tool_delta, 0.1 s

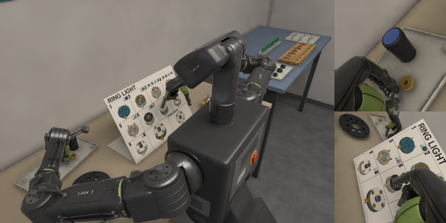R 23 575 918, -1 100 -2, -99 -1 -15, 72, tips 15 -12 123, 15 105 124, 7 44 75, -10 40 66, -21 39 60. L -445 754 783, 0 100 0, 63 0 -78, 6, tips 16 -35 124, 23 -54 125, 6 -58 126, -9 -40 60, -21 -41 54. Base. Camera 1614, -1 55 83, 100 2 0

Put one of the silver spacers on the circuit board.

R500500500500500500501t501500500i500500501m500500500r500500500l500500500 L500500499500500500494t499494498i499502499m500505498r500499499l500500499 B500500500
